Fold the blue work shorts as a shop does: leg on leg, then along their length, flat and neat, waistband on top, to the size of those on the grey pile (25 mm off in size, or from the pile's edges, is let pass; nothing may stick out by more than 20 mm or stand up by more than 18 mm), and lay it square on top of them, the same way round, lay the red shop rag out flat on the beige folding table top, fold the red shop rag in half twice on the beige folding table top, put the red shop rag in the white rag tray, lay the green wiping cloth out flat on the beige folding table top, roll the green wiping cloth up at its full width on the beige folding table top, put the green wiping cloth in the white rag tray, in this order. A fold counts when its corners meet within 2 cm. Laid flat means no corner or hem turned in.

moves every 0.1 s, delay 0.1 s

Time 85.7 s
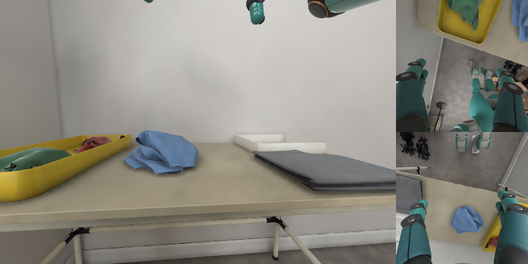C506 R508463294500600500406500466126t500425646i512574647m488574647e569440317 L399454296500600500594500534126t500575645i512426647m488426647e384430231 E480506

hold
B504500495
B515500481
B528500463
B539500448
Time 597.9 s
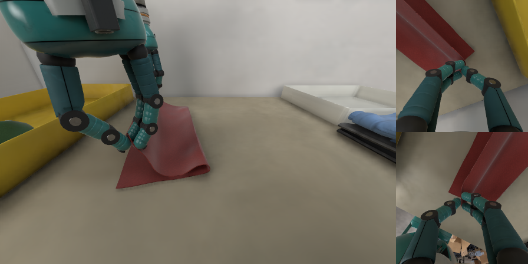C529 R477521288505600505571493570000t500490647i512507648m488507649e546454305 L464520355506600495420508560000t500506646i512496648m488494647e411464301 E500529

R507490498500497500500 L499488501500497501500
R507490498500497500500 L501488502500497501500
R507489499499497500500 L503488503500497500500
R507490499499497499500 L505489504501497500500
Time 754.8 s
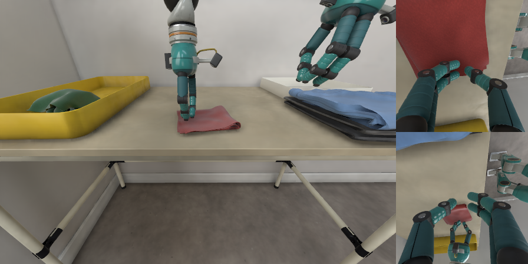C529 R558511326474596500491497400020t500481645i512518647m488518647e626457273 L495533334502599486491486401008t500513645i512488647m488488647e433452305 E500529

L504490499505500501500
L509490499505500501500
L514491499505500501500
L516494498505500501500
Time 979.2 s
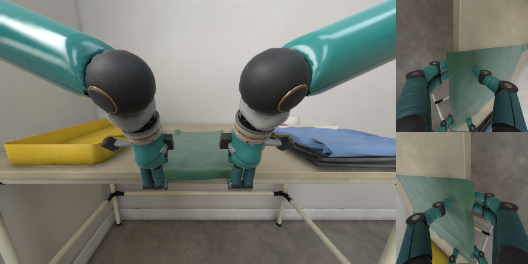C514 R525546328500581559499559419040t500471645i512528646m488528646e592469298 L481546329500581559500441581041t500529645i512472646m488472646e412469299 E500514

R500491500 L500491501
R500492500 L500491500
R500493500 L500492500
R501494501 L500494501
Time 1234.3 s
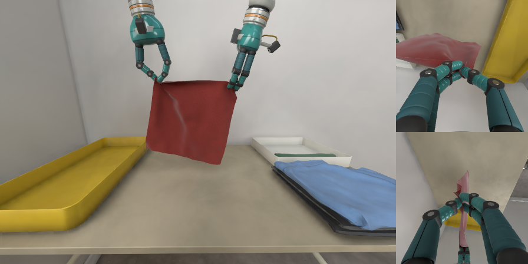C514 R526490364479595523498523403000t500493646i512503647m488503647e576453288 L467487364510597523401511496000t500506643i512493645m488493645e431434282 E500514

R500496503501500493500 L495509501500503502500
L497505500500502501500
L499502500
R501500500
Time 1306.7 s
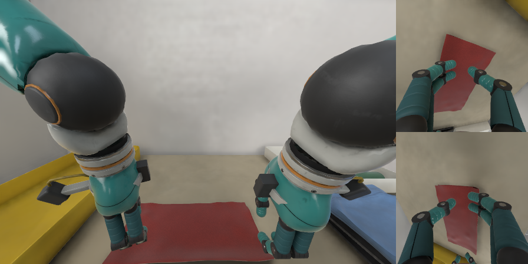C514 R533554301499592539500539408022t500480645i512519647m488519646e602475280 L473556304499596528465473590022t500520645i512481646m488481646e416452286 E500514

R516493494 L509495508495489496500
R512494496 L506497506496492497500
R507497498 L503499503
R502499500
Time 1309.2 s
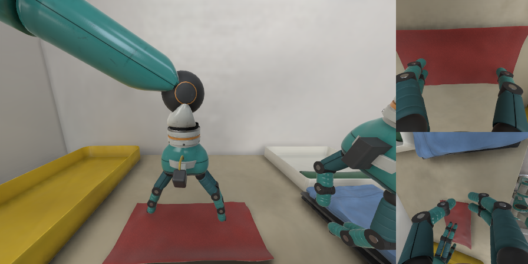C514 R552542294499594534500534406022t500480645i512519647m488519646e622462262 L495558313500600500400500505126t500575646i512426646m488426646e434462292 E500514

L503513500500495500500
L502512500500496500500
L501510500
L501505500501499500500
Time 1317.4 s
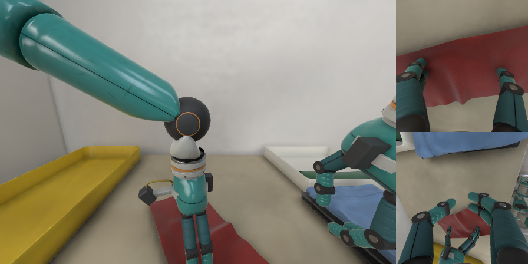C514 R552542294499594534500534406022t500480645i512519647m488519646e622462262 L498568306501600500474500597126t500576645i512426647m488426647e434472292 E500514

hold
Lt500497502
L499503498500503501500
L498503498500505501500
L498503499500507500500t500496501
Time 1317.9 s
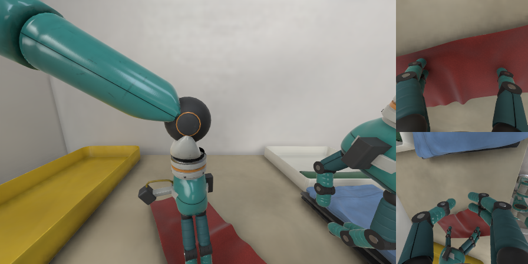C514 R552542294499594534500534406022t500480645i512519647m488519646e622462262 L498568305500600500477500597126t500576646i512426647m488426647e434472292 E500514

L498503499500508500500
L499503498500509500500t500496501m500500499
L499503498500510500500
L498503498500510500500
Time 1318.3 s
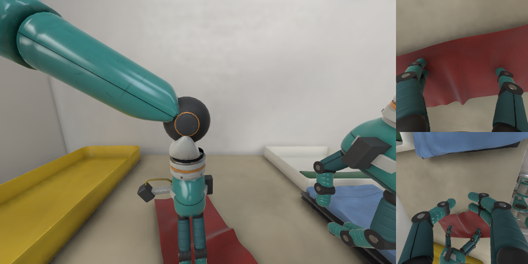C514 R552542294499594534500534406022t500480645i512519647m488519646e622462262 L498568305501600500488500599126t500574646i512426647m488427647e434472292 E500514

L498503498500510500500
L498503498500510500500t500498501
L498503499500510500500m500500501
L499503499500510500500
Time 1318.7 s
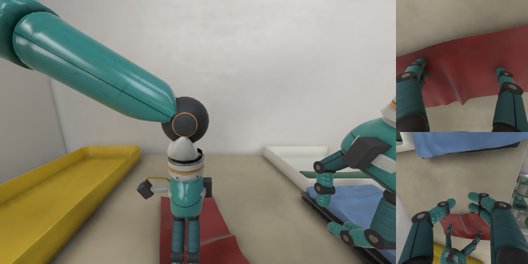C514 R552542294499594534500534406022t500480645i512519647m488519646e622462262 L497568304501600500503500600126t500574646i512426647m488426646e433472292 E500514

L499503498500510500500t500499501
L498504498500510500500t500499500
L498503498500510500500t500499500
L498503498499510500500t500499500
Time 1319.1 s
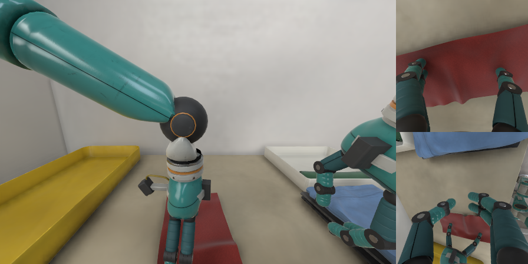C514 R552542294499594534500534406022t500480645i512519647m488519646e622462262 L497568304501600500517500599126t500575646i512426647m488425647e432472292 E500514

L499503498500509500500m500501500
L499503499500507500500
L499503499500505501500
hold
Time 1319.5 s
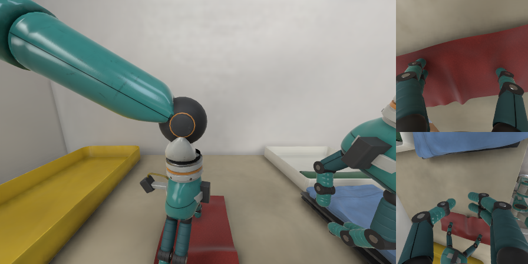C514 R552542294499594534500534406022t500480645i512519647m488519646e622462262 L496568303501600500528500596126t500575645i512426647m488426646e432472292 E500514

L499503499500501500500
hold
hold
R499500501 L500502499
R498500502 L500500499
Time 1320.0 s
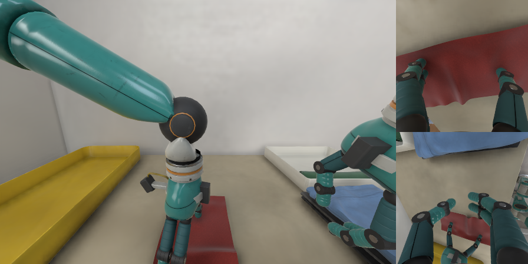C514 R552542294499594534500534406022t500480645i512519647m488519646e622462262 L496568303500600500529500596126t500575645i512426647m488426646e432472292 E500514

R497500503 L499498500
R497500504 L499496500i500502500
R496500504 L500495500t500501500i500501500
R496500503 L500495500t500501500i500499499
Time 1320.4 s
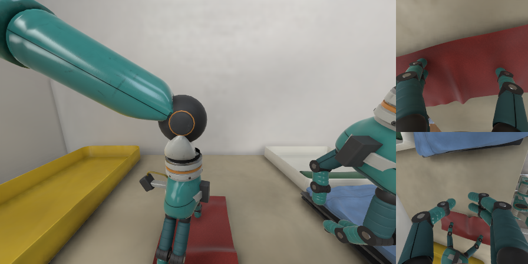C514 R551542295499594534500534406022t500480645i512519647m488519646e621462263 L496567303500600500529500596126t500574646i512428647m488426646e432471292 E500514

R497500503 L500495500i500498499
R498500503 L500496500
hold
R499500500 Li500499500
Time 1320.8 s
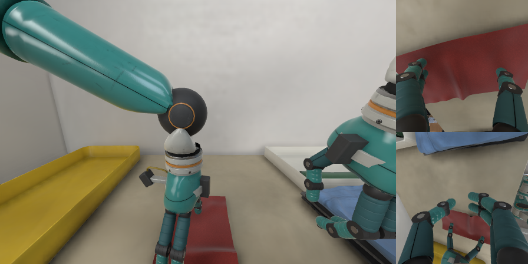C514 R550542296499594534500534406022t500480645i512519647m488519646e619462265 L496565303500600500529500596126t500575646i512427647m488426646e431470292 E500514

hold
hold
R495503503501500500500 L498497502501499500500t500496500i500505500m500505500
R488505506 L497493504503497500500t500488500i500513500m500512500
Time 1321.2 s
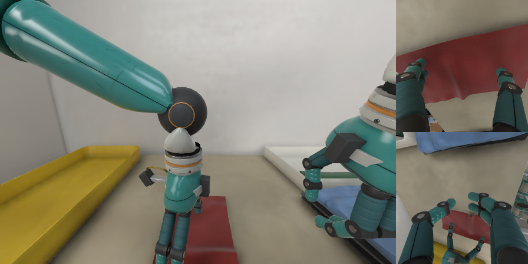C514 R549541296499594534500534406022t500480645i512519647m488519646e619462265 L496565303500600500529500596126t500575646i512426646m488426646e431470292 E500514

R482506509502500500500 L496489506505496500500m500512500
R479507510503500500500 L495487507506495500500t500490500i500511500m500511500
R478508511 L494488508506495499500t500493500i500511500m500511500
R478509512502500500500e477507519 L495489508506495499500t500494500i500512500m500511500
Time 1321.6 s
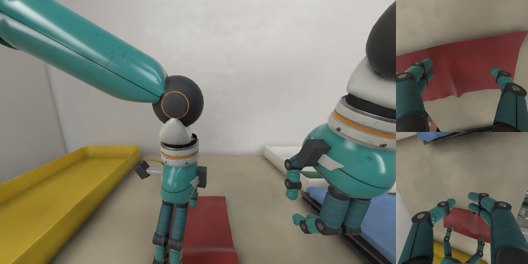C514 R542544300499593537500537407022t500480645i512519647m488519646e613466272 L494560305500600507524493597107t500563646i512439647m488439647e429466291 E500514

R479509512503500500500 L496492508506495500500t500494499i500512500m500511500
R480508512503500500500 L496495508506495500500t500494499i500512500m500511500e500492499
R481507512503500500500 L496497509507495500500t500493499i500512500m500512500
R482507512503500500500 L497499508508496499500t500492500i500512500m500512500
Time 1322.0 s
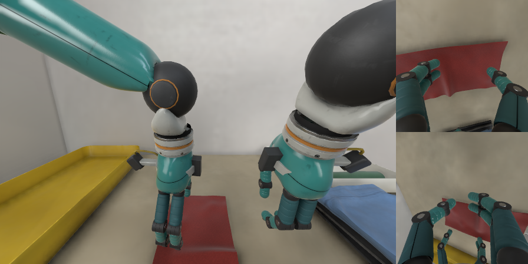C514 R533547305500592540500540408022t500480645i512519647m488519646e603469279 L492556309500599516516484597086t500556646i512453647m488452647e427462291 E500514

R483507512502500500500 L496501507508497499500t500491500i500512500m500512500
R483506512502500500500 L496501508508497499500t500490500i500512500m500512500
R484506511503500500500 L497501508508497499500t500491500i500512500m500512500
R485507511503500500500 L497501508508497499500t500491500i500512500m500512500
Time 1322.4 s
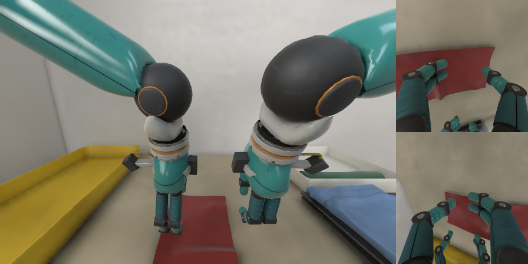C514 R525550311500590543500543410022t500480645i512519647m488519646e595473284 L491556313500596528510472595063t500546645i512466647m488466647e427461290 E500514

R485507511503500501500 L497500508509497499500t500488500i500511500m500511500
R485506511503500501500 L497500507509497499500t500488500i500505500m500506500
R485506511502500500500 L498501507508497499500t500488500i500504500m500505500
R486505511502500500500 L499501508508497499500t500488500
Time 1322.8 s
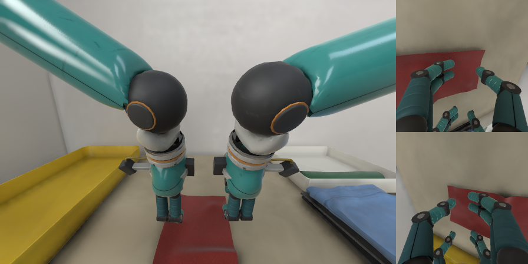C514 R518553316499588547500547412022t500480645i512519647m488519646e588476287 L490556317500592540506460591038t500533646i512479647m488478647e426463290 E500514

R489504509502500500500 L499500506507497499500t500498499i500504499m500504499
R492504506502500500500 L500500504505498499500t500496498i500505498m500506498
R496502503 Lt500499500i500501500m500501500
L500501501t500494499i500502499m500502499
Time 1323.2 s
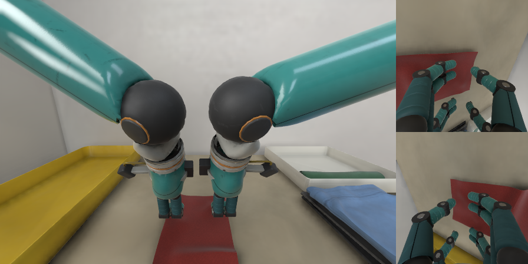C514 R513555320500587550500550413022t500480645i512519647m488519646e583479288 L489556320500587549501451587026t500525645i512482646m488482646e426464291 E500514

Lt500491499i500504499m500504499
Lt500499501i500498501m500497501
Lt500501501i500499501m500499501 B499500500
Li500496501m500496501 B491500500
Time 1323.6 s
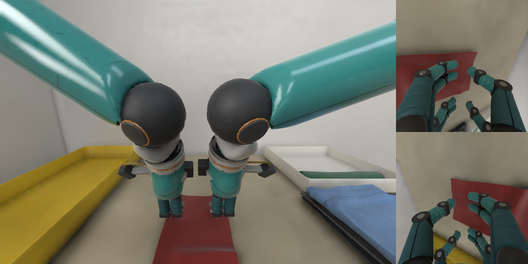C514 R513555320500587550500550413022t500480645i512519647m488519646e583479288 L489556320500587550501450587016t500518644i512485645m488485645e426465291 E500514

B478500500
Lm500498500 B463501500
B452501501
B446501501
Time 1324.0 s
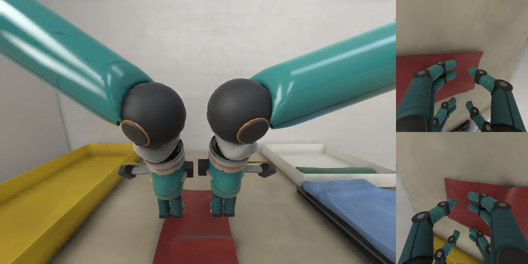C515 R512555317500587550499550413022t500480645i512519647m488519646e581478284 L488556317500587549502451587023t500521645i512481646m488481646e424464288 E500514

B445501500
B450501500
B460500500
B474500500
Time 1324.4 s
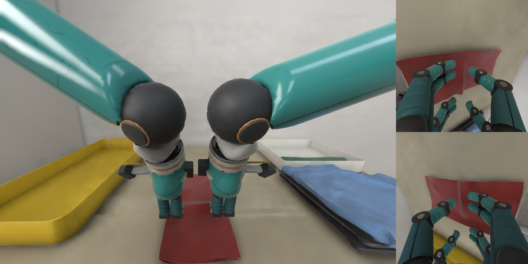C514 R510555316499587550501550413022t500480645i512519647m488519646e580479285 L486556315500587550500450587023t500521645i512481646m488481646e424465286 E500514

R500502503 B489500500
hold
hold
hold
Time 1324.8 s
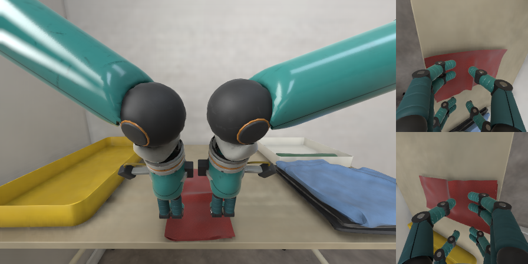C514 R512555321499586550500550414022t500480645i512519647m488519646e582478290 L488556321500587550500450587023t500521645i512481646m488481646e425464291 E500514

hold
hold
hold
hold
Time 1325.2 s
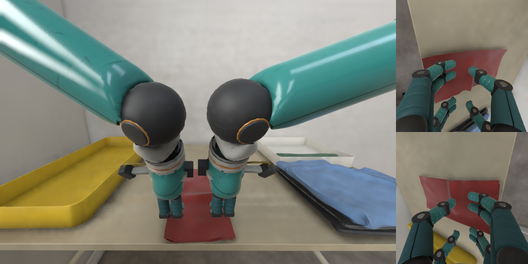C514 R510555320499587550501550413022t500480645i512519647m488519646e580478289 L486555319499587550500450587023t500521645i512481646m488481646e424464289 E500514

R501504501 L500503500
R502507501 L501506499
R503511502 L501510498
R503513503 L501512498
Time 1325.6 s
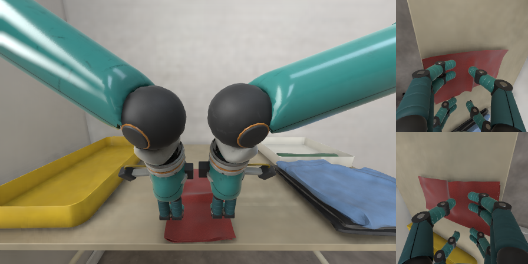C514 R511556320499587550501550413022t500480645i512519647m488519646e580479289 L486557319499587550500450587023t500521645i512481646m488481646e424465289 E500514

R503513502 L501512499
R503510502 L501510499
R502508501 L501508499
R500507500 L501507499
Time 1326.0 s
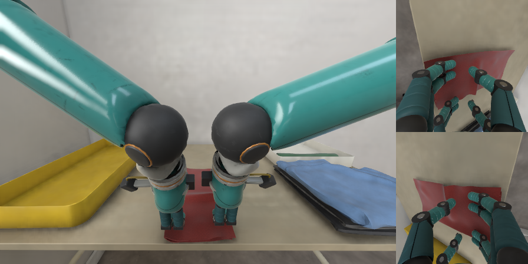C514 R512561321499587550501550413022t500480645i512519647m488519646e581482288 L487562319499587550500450587023t500521645i512481646m488481646e425469290 E500514

R500506500 L501506500
R500505500 L501504500
R500504500 L500503500
R500503500 L500502500
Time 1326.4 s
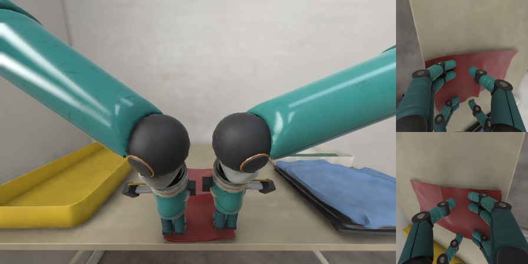C514 R512564321499587550501550413022t500480645i512519647m488519646e581484288 L487564319499587550500450587023t500521645i512481646m488481646e426471290 E500514

L500501500
L500501500
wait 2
Rm500500501
Ri500501500 Li500499501m500499501
Lm500498501
hold
Li500498501
